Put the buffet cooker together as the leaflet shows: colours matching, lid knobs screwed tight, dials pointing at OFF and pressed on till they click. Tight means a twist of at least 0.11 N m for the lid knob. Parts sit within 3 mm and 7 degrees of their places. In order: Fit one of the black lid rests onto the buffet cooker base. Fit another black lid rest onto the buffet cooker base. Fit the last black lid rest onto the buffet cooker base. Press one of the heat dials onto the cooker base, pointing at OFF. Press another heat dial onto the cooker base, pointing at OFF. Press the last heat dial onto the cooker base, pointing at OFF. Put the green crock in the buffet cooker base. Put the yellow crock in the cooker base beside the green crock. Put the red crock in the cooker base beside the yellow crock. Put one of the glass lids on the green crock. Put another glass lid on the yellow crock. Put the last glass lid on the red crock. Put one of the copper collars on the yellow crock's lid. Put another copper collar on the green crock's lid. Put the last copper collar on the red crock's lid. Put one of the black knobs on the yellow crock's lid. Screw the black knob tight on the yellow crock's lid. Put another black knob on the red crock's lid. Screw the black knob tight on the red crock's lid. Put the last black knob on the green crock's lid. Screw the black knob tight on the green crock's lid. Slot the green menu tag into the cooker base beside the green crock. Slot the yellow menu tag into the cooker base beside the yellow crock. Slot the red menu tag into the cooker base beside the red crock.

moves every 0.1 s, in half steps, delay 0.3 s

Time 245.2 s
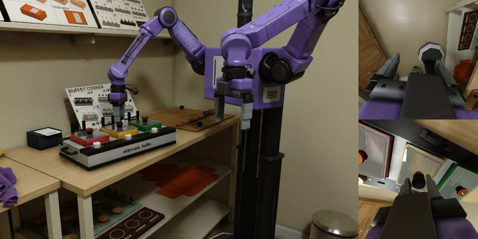C514 R434582580500600499497501600041e485465607 L541552453500600500442500582094e611460481

R500500500499348502500
R500500500499348502500
R499500502500348503500
R499500502502346501500
R500500500502346501500
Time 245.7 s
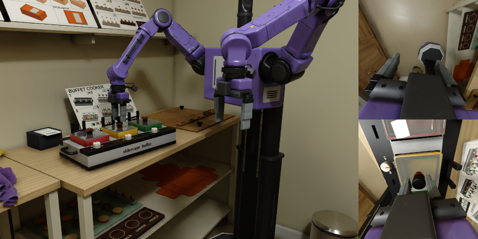C514 R434581580500600499409501542041e478468622 L541552453500600500442500582094e611460481

R500500500500348500500e471544567
R500500500499348502500
R500500500499348502500
R500500500499370502500
R500500500500408500500
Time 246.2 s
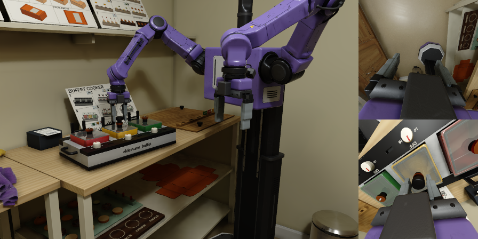C514 R434582580500600500422500437041e472476635 L541552453500600500442500582094e611460481

R500500500500448500460
hold
hold
hold
hold
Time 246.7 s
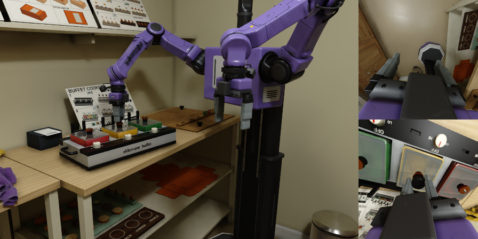C514 R433582580500600500476500403032e470482641 L541552453500600500442500582094e611460481

hold
R500500500500546500500e505490491
R500500500500594500500
R500500500500632500500
R500500500500644500500
R500500500500646500500
